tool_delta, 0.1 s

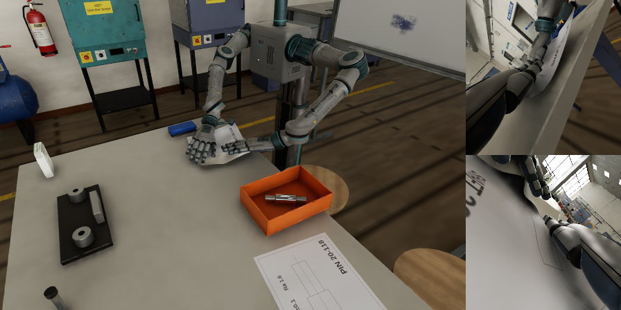R -122 656 877, -19 94 -30, -12 -32 -94, 26, tips 55 104 74, 27 140 92, 4 150 97, -18 142 92, -39 120 81. L 42 635 832, -38 92 -6, 91 36 -19, 26, tips 55 -104 74, 27 -140 93, 5 -151 96, -17 -142 92, -40 -120 81. Camera 1492, -1 59 81, 100 2 0

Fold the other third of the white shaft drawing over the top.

R500498503502499500501t503498501i500497504m500500500r500499500l500500500 L502500505500501500499t500500500i500500500m500500500r500500500l500501500
